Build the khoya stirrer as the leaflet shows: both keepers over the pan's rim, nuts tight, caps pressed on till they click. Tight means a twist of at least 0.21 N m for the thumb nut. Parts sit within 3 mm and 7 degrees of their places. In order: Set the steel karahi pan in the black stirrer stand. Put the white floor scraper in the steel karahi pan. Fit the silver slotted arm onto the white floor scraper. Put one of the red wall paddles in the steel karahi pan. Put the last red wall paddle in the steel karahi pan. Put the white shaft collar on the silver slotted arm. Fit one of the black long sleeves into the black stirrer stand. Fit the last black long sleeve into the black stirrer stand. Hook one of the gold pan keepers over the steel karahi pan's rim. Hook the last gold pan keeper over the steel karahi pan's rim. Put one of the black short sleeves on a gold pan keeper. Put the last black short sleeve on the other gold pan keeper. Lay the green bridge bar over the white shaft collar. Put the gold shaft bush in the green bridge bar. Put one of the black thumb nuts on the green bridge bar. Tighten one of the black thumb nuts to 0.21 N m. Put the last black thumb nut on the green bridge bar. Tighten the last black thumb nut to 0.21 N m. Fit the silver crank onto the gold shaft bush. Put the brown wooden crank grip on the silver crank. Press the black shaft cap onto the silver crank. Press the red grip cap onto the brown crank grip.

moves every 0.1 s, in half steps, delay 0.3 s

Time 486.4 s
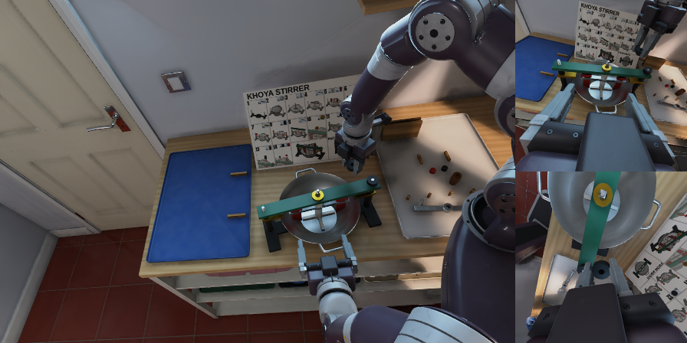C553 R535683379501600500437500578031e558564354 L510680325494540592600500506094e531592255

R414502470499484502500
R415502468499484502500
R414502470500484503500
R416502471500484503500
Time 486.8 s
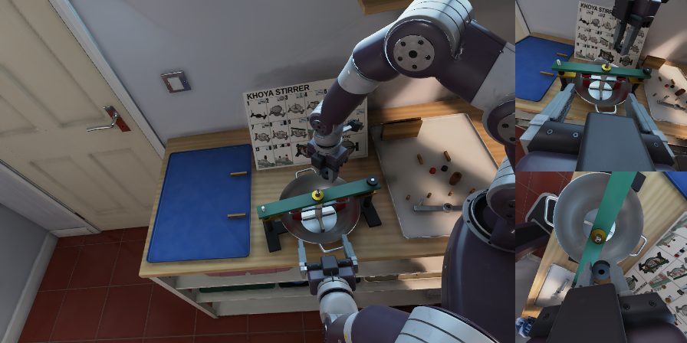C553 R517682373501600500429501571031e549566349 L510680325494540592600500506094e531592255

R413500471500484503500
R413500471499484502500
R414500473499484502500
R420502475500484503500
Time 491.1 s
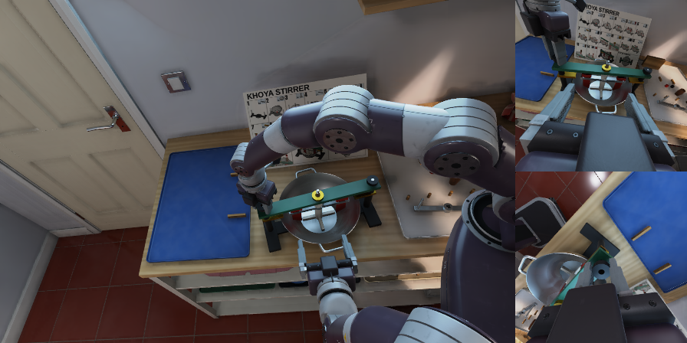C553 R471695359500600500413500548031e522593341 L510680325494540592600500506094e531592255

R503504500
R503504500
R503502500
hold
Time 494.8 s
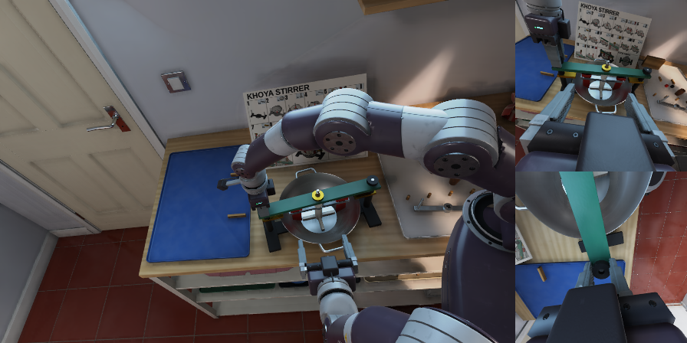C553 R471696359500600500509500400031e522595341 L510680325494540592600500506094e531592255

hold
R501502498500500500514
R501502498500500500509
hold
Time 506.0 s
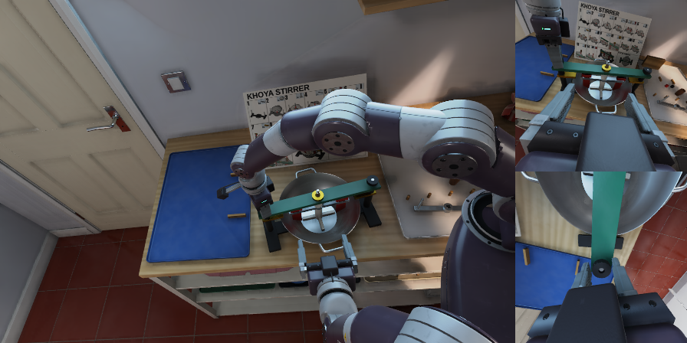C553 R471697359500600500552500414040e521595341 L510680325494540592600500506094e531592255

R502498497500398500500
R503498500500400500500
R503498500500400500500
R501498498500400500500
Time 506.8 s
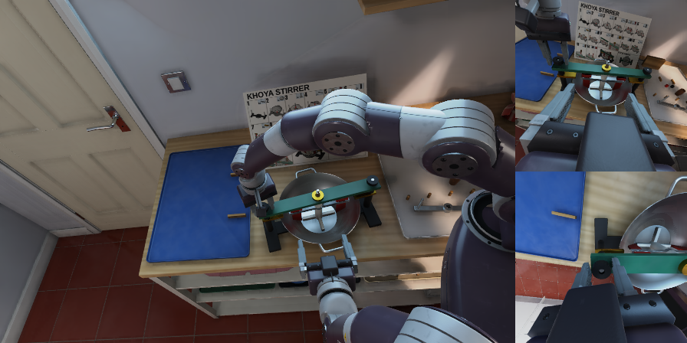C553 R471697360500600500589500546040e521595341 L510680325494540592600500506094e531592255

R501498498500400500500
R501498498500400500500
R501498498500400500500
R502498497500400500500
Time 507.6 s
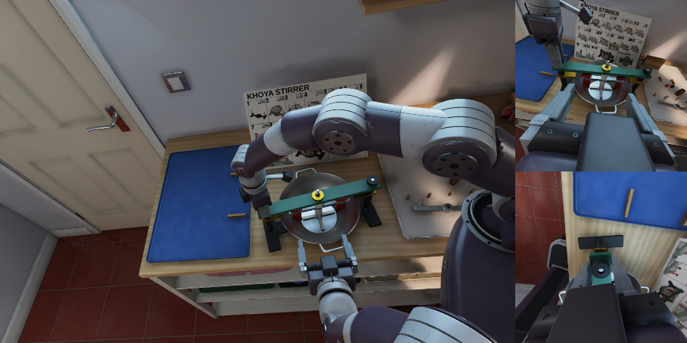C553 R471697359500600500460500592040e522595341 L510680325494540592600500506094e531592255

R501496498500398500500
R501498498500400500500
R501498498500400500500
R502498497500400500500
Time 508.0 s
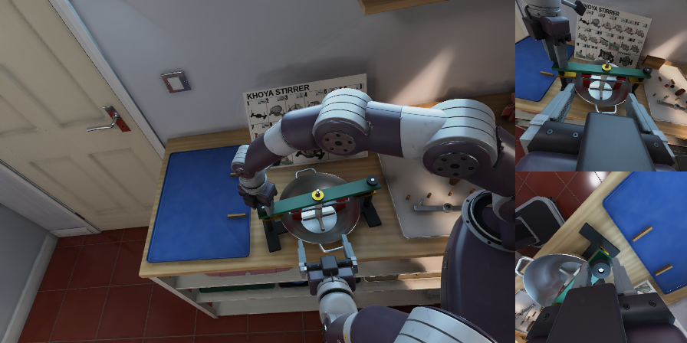C553 R471696359500600500408500539040e522595341 L510680325494540592600500506094e531592255

R502498497500400500500
R501498498502402501500
R501498498502420501500
R503498500500442500500
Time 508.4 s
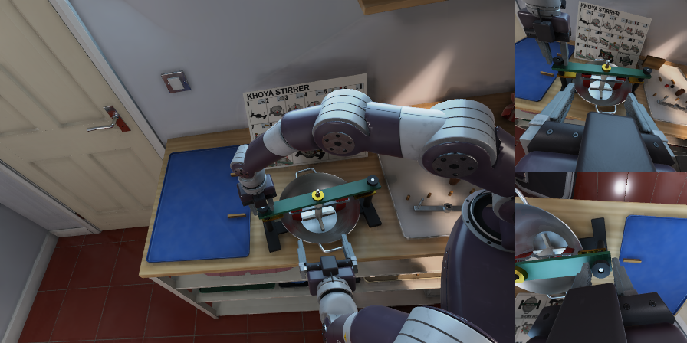C553 R471697359500600500406500467040e522595341 L510680325494540592600500506094e531592255

R503498500500468500500
hold
hold
R501496498500502500493
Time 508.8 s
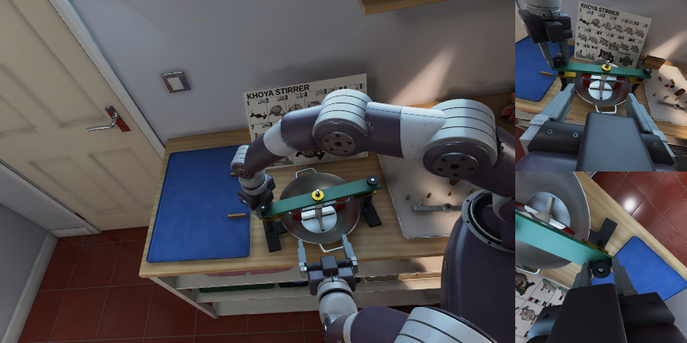C553 R471697360500600500436500423040e522595341 L510680325494540592600500506094e531592255

hold
R502498497500500500493
hold
hold
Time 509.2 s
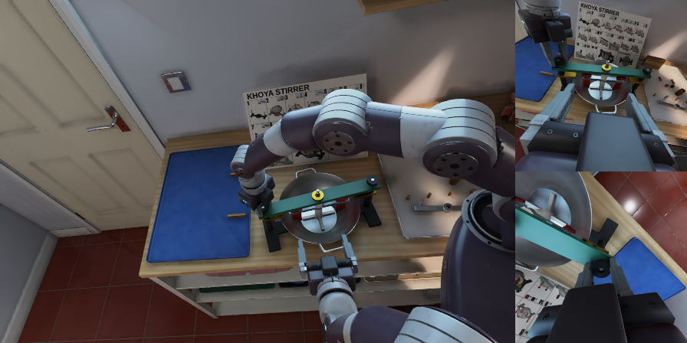C553 R471696360500600500437500422033e522595341 L510680325494540592600500506094e531592255

hold
R502498497500518500493
R502498497500540500504
R502498497500562500500
R502498497500580500500
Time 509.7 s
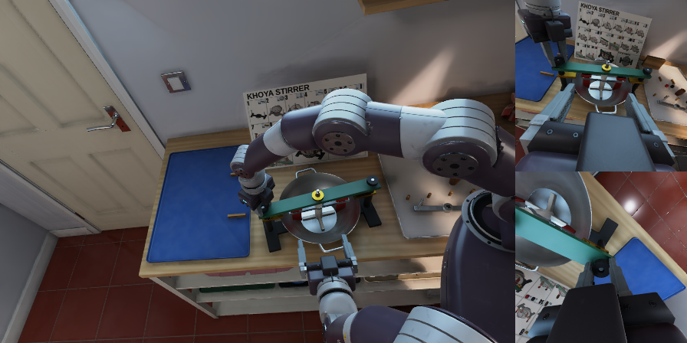C553 R471696360500600500437500422030e522595341 L510680325494540592600500506094e531592255

R502498497500588500500
R502500497500590500500
R502500497500588500500
R502498497500588500500
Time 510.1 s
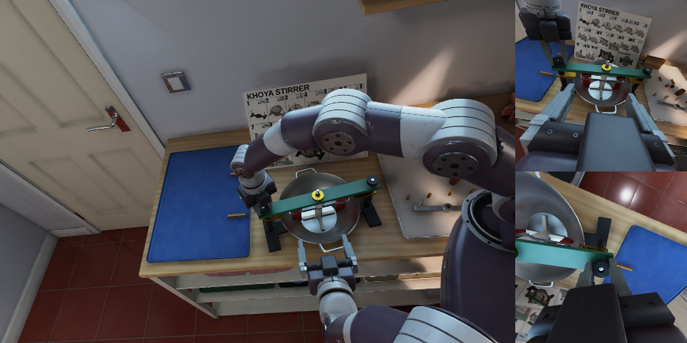C553 R471696360500600500410500456030e522595341 L510680325494540592600500506094e531592255

R502500497500590500500
R502500497500590500500
R502500497502588501500
R502498497500588500500
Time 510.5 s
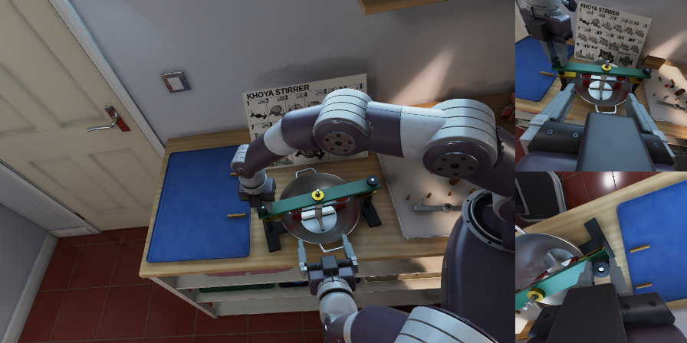C553 R471696360500600500402500520030e522595341 L510680325494540592600500506094e531592255

R500498497500588500500
R500498497500588500500
R500498497500588500500
R500498497500590500500
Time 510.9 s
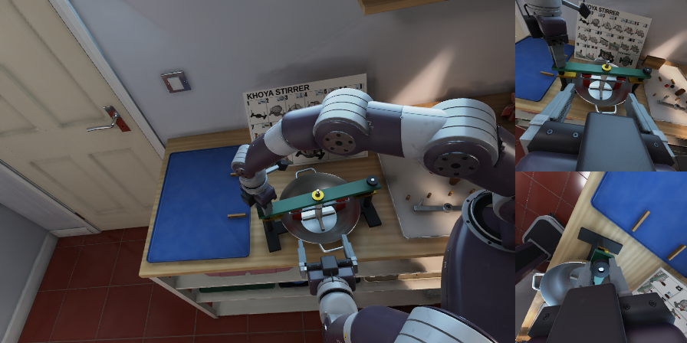C553 R471696360500600500435500576030e522595341 L510680325494540592600500506094e531592255

R498500499500590500500
R498500499502588501500
R498498499502588501500
R498498499502588501500
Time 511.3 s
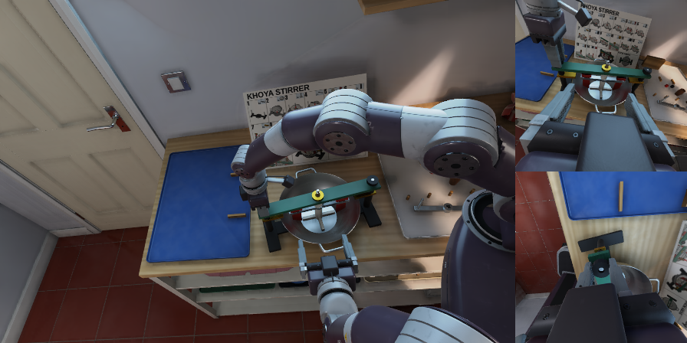C553 R471697359500600500496500600030e522595341 L510680325494540592600500506094e531592255

R500498500500588500500
R500498500500588500500
R500498500502590501500
R500498500502590501500
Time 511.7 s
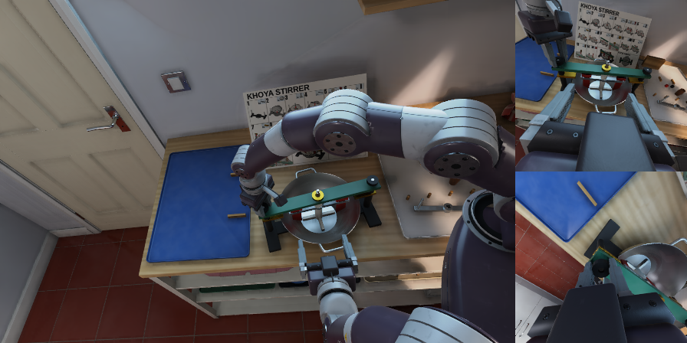C553 R471697359500600500558500581030e522595341 L510680325494540592600500506094e531592255

R500500500502588501500
R499500502500588500500
R500500503500590500500
R502500501502590501500
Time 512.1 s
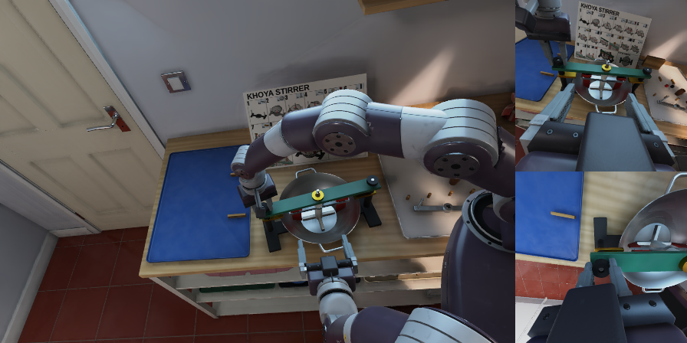C553 R471697359500600500596500528030e522595341 L510680325494540592600500506094e531592255

R502500501502588501500
R502498501502588501500
R502498501502588501500
R502498501502588501500
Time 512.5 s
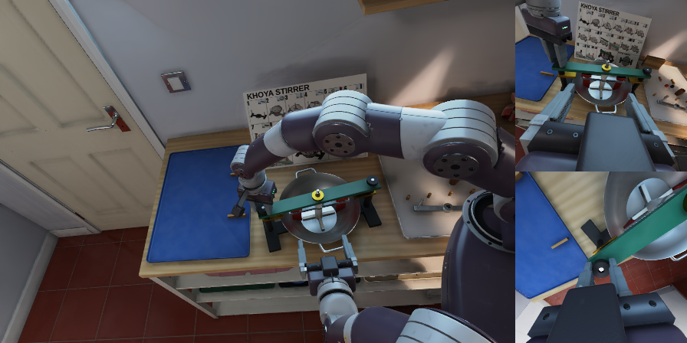C553 R471697359500600500593500463030e522596341 L510680325494540592600500506094e531592255

R503498500502590501500
R503498500502586501500
R503498500501570498500
R504498498501550498500
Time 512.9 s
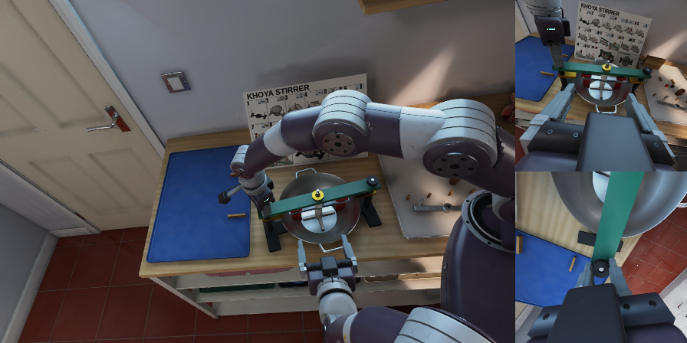C553 R471697359500600500551500414030e522595341 L510680325494540592600500506094e531592255

R504498498500528500500
hold
hold
R504498498500500500514
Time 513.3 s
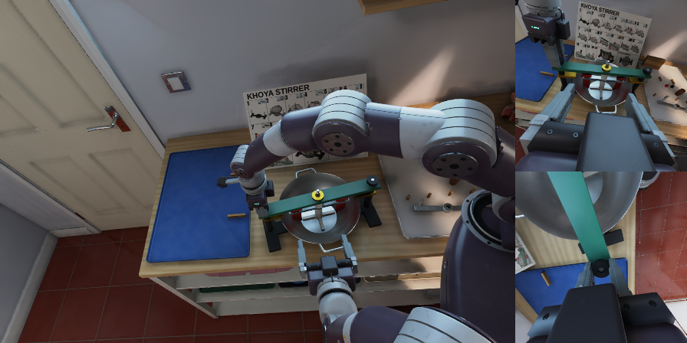C553 R471697359500600500501500400030e522596341 L510680325494540592600500506094e531592255

R504498498500500500510
hold
hold
hold
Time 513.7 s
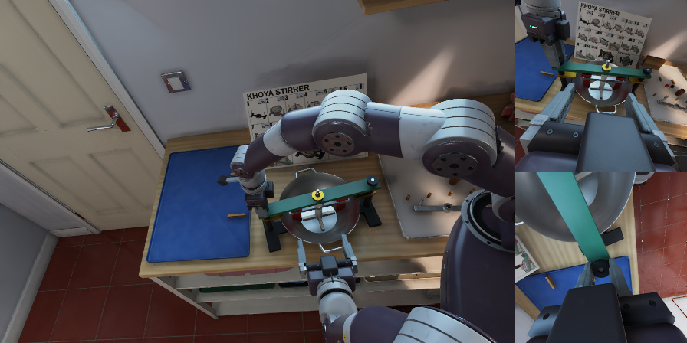C553 R471697359500600500496500400031e522595341 L510680325494540592600500506094e531592255

hold
R501498498502478501500
R504498498502454501500
R502498497500430500500
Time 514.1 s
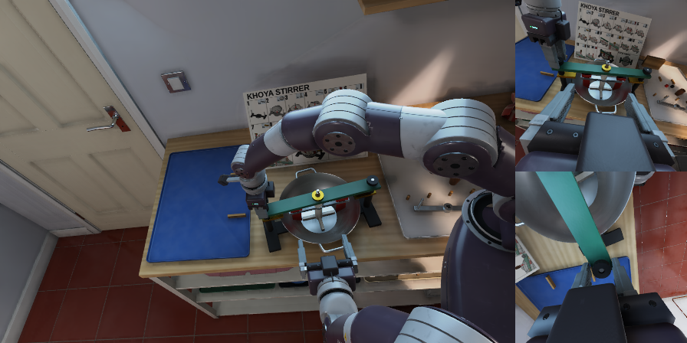C553 R471697359500600500496500400040e522595341 L510680325494540592600500506094e531592255

R501498498500410500500
R501498498500402500500
R501498498500400500500
R501498498500398500500
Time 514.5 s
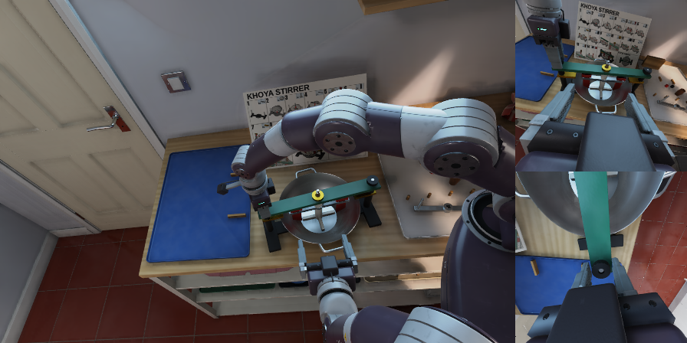C553 R471697359500600500535500406040e522595341 L510680325494540592600500506094e531592255

R503496500500398500500
R503496500500400500500
R502498497500400500500
R502498497500400500500
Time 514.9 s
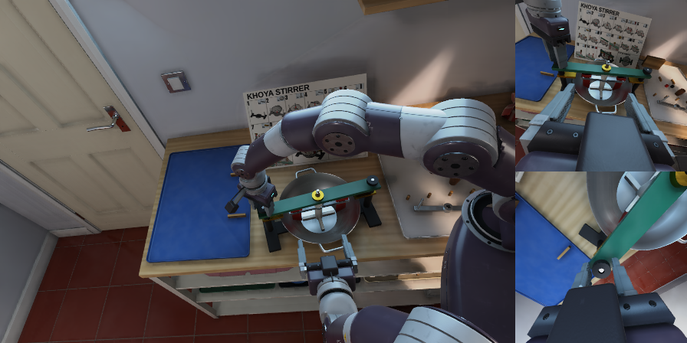C553 R471697359500600500590500456040e522595341 L510680325494540592600500506094e531592255

R501498498500400500500
R501498498500400500500
R501498498500398500500
R501498498501400498500
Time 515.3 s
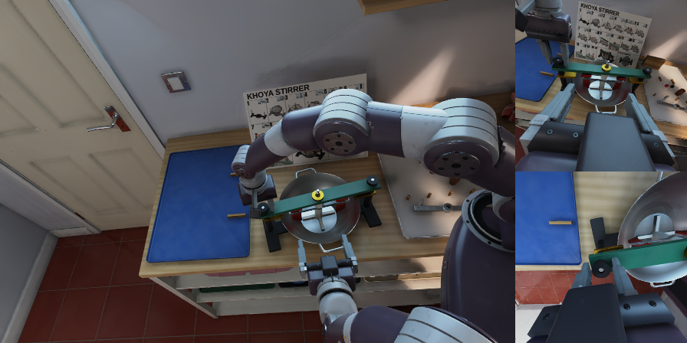C553 R471697359500600500596500528040e522595341 L510680325494540592600500506094e531592255

R501498498501400498500
R502498497500400500500
R502496497500398500500
R503496500500400500500
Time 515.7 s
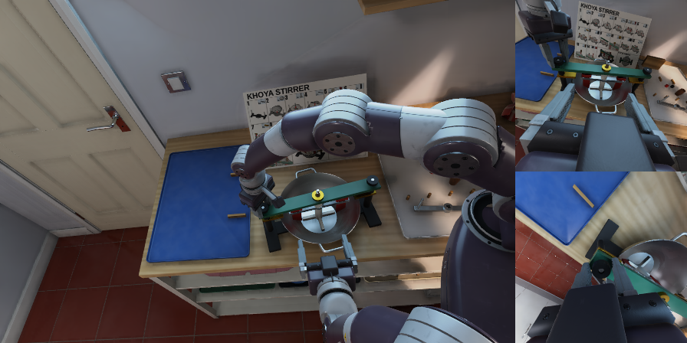C553 R471697359500600500551500586040e522595341 L510680325494540592600500506094e531592255

R503496500500400500500
R501498498500400500500
R501498498500398500500
R501498498500398500500
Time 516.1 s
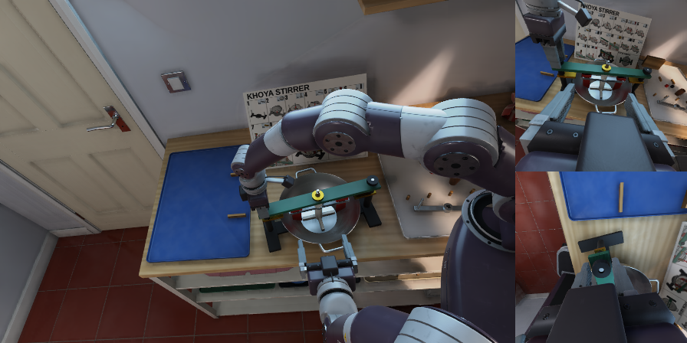C553 R471697360500600500478500598040e522595341 L510680325494540592600500506094e531592255

R501498498500400500500
R502498497500400500500
R502498497500400500500
R501498498502400501500
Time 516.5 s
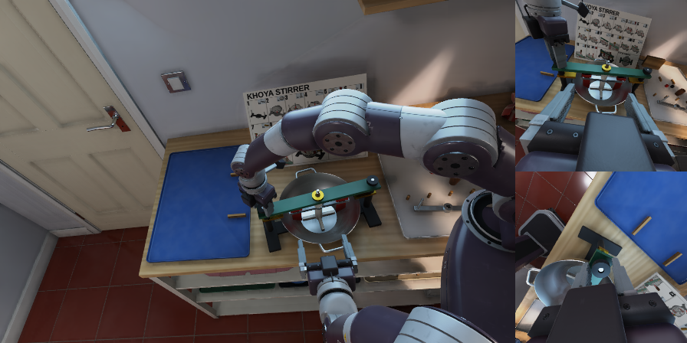C553 R471697360500600500417500556040e522595341 L510680325494540592600500506094e531592255

R501498498502398501500
R501498498500400500500
R501498498500404500500
R503496500500422500500
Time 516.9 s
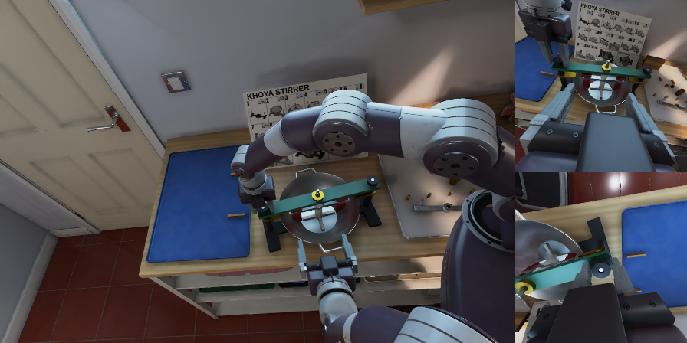C553 R471697360500600500401500485040e522595341 L510680325494540592600500506094e531592255

R504496498500442500500
R502498497500468500500
R501498498
hold
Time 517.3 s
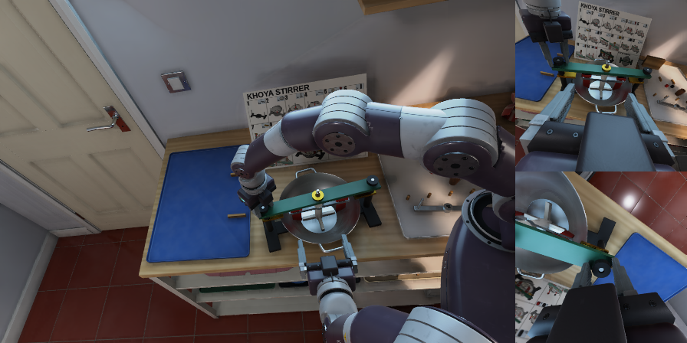C553 R471697360500600500430500428040e522595341 L510680325494540592600500506094e531592255

hold
R502498497500500500493
hold
R501498498500500500493
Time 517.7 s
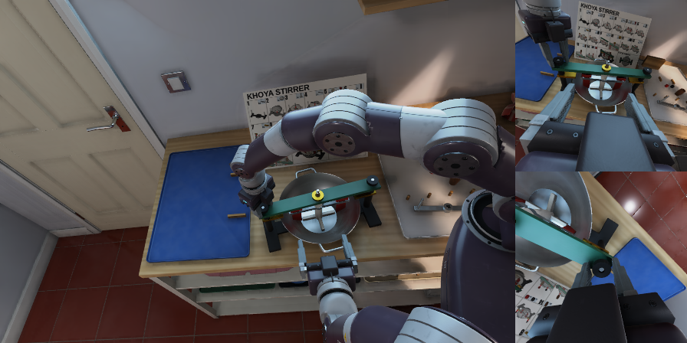C553 R471697360500600500437500422040e522595341 L510680325494540592600500506094e531592255

Re495492503
R501498498500500500493
hold
hold
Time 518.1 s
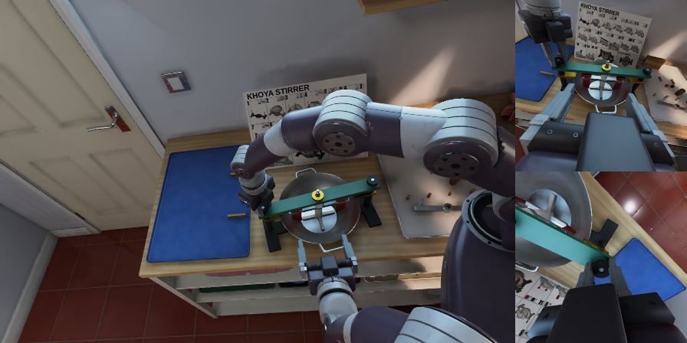C553 R471697359501600500437500422029e522595341 L510680325494540592600500506094e531592255

hold
R501498498500520500500
R501498498502540501500
R501498498502562501500
R501498498500580500500
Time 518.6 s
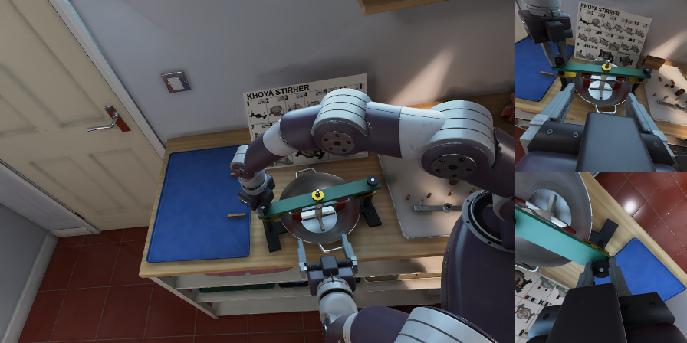C553 R471697359501600500437500422029e521595341 L510680325494540592600500506094e531592255

R501498498500588500500
R501498498500588500500
R501498498502588501500
R501498498502588501500
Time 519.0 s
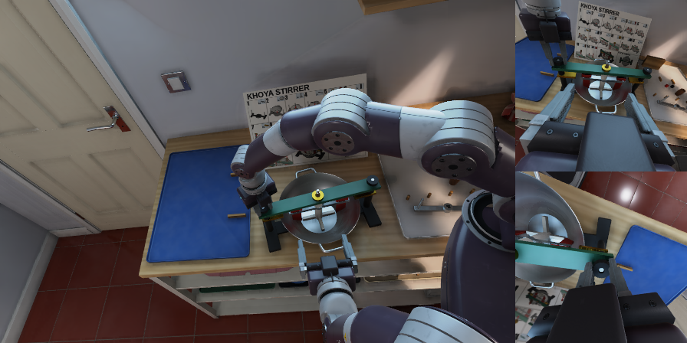C553 R471697359500600500410500456029e521595341 L510680325494540592600500506094e531592255

R501498498500588500500
R501498498500590500500
R501498498500590500500
R501498498500588500500
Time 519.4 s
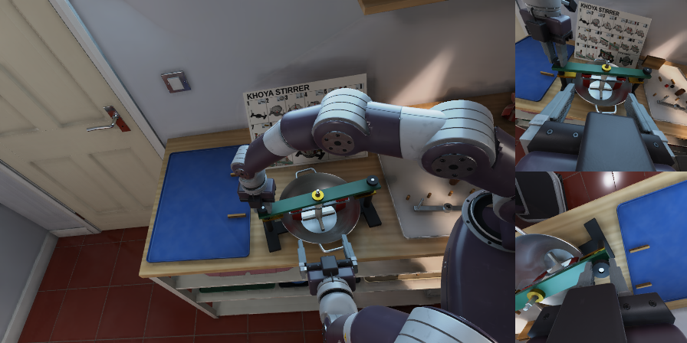C553 R471697359500600500402500520029e521595341 L510680325494540592600500506094e531592255

R501498498500588500500
R503498500500588500500
R501498498500588500500
R501498498500588500500
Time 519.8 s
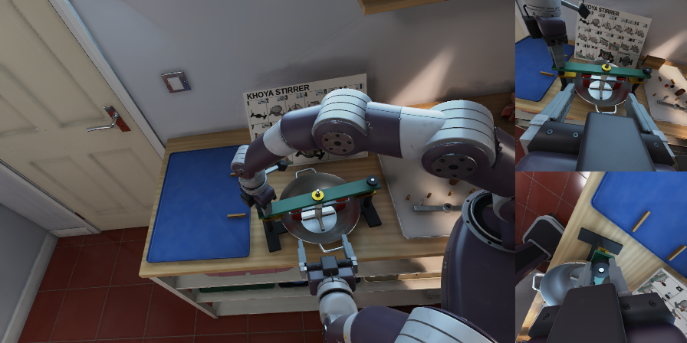C553 R471697359500600500435500576029e521595341 L510680325494540592600500506094e531592255

R501498498502590501500
R501498498502590501500
R501498498500588500500
R501498498500590500500
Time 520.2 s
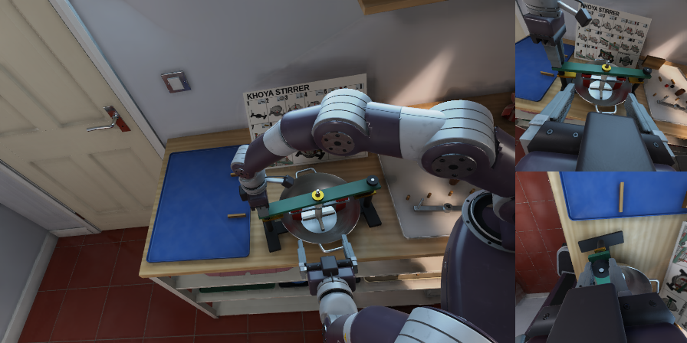C553 R471697359500600500496500600029e521595341 L510680325494540592600500506094e531592255

R503498500502588501500
R503498500502588501500
R503498500500590500500
R503498500500588500500
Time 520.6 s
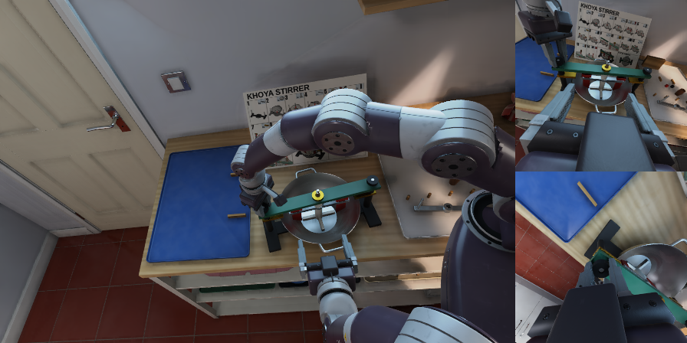C553 R471697359500600500559500581029e521595341 L510680325494540592600500506094e531592255

R503498500500588500500
R503498500500588500500
R503498500500588500500
R503498500500590500500
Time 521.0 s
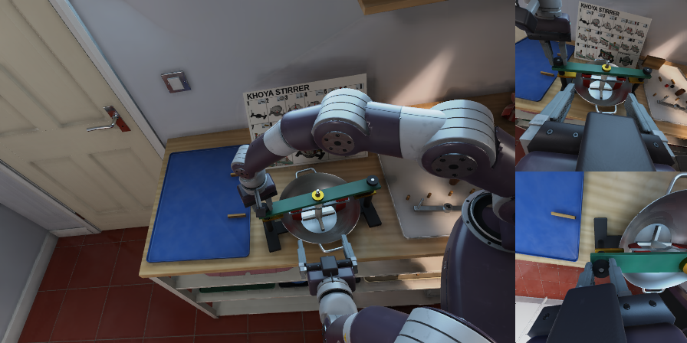C553 R471697359500600500596500528029e521595341 L510680325494540592600500506094e531592255

R503498500500588500500
R503498500501590498500
R503498500501588498500
R503498500500588500500
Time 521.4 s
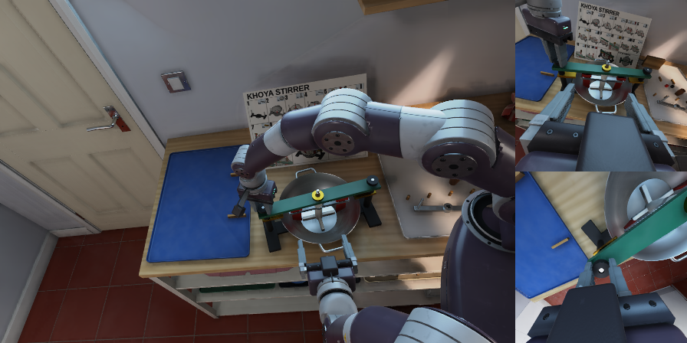C553 R471697359500600500593500463029e521595341 L510680325494540592600500506094e531592255

R503498500500588500500
R501498498500586500500
R501498498500570500500
R501498498500552500500
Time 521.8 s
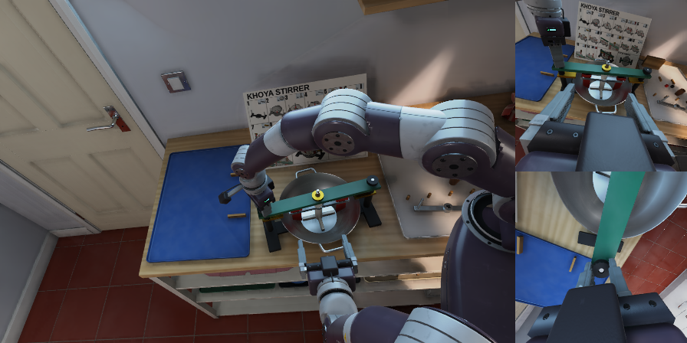C553 R471697359500600500551500414029e521595341 L510680325494540592600500506094e531592255

R503498500500528500500
hold
hold
hold
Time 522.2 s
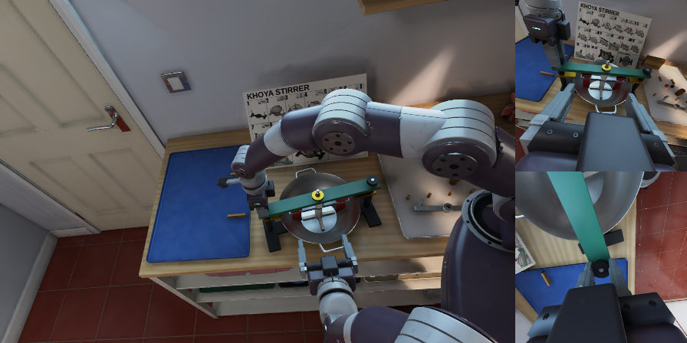C553 R471697359500600500501500400029e521595341 L510680325494540592600500506094e531592255

R501498498500500500514
R501498498500500500511
hold
hold
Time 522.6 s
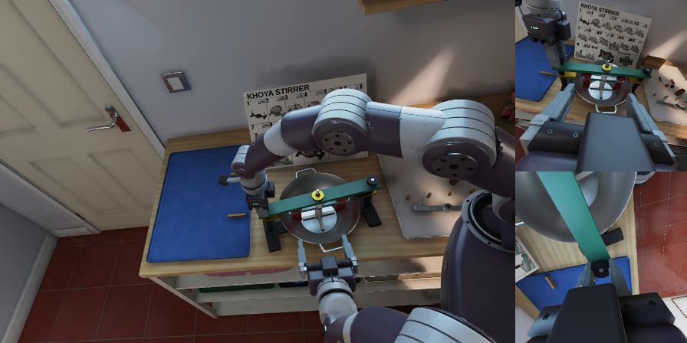C553 R471697359500600500497500400029e521595341 L510680325494540592600500506094e531592255

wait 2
R504498498500480500500
R504498498500456500500
R501498498500428500500
R501498498500410500500
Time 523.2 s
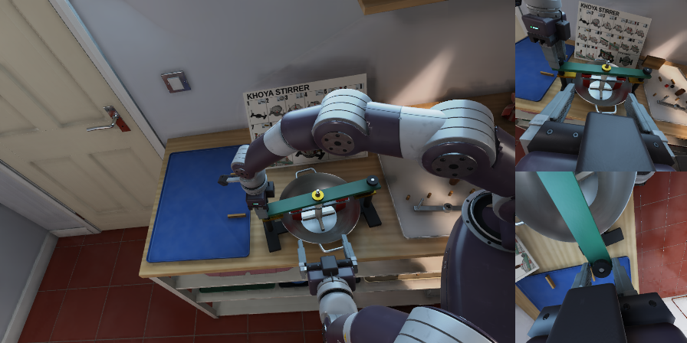C553 R471697359500600500497500400040e521595341 L510680325494540592600500506094e531592255

R501498498500402500500
R502498497500400500500
R502496497500398500500
R501496498500398500500
